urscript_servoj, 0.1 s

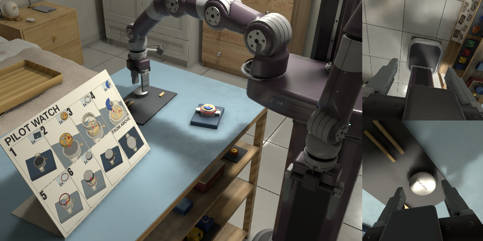R joints 98 78 0 54 0 47 -75, -16 -725 53, 0 0 -100, -39 -92 0, 72. L joints -23 21 33 112 0 14 22, 342 70 141, 0 0 -100, 0 -100 0, 94. Torso joints 822. Base. Camera 1075 197 827, -69 -46 -56, -55 83 0
servoj([1.7134, 1.3684, -0.0016, 0.9481, 0.0013, 0.8290, -1.3085]) # right
rq_move(59) # right
servoj([-0.3942, 0.3732, 0.5693, 1.9560, 0.0035, 0.2439, 0.3907]) # left
rq_move(0) # left
set_torso([0.822])
set_base([0.000, 0.000, 0.0000])

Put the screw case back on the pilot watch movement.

servoj([1.7141, 1.4247, -0.0029, 0.9026, 0.0012, 0.8182, -1.3091]) # right
